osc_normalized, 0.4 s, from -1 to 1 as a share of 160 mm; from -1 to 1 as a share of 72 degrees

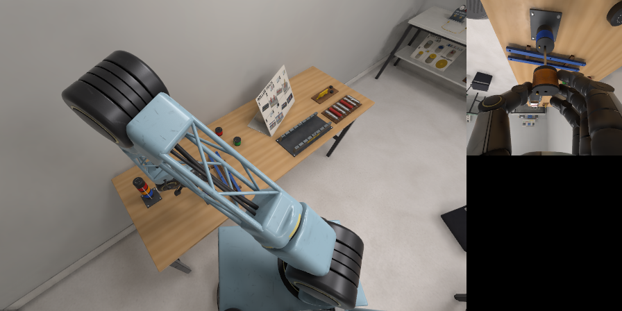R 491 303 999, 39 -45 -80, 79 62 4, 42, tips 0 -31 175, 30 31 177, 0 34 178, -30 23 176. Base. Camera 11 200 1894, 55 -3 -83, -6 -100 0

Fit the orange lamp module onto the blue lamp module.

[0.001, -0.003, -0.089, 0.000, 0.000, 0.000, 0.64, 0.000, 0.000, 0.000, 0.000, 0.000, 0.000, 0.000, 0.000, 0.000, 0.000, 0.000, 0.000, 0.000, 0.000, 0.000]
